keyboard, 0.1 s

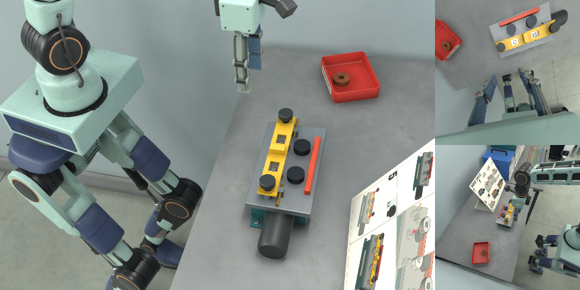R -1 641 759, 0 100 0, -34 0 -94, 60. Camera 862, -7 74 67, 100 10 0

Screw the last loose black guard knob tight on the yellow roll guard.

esc
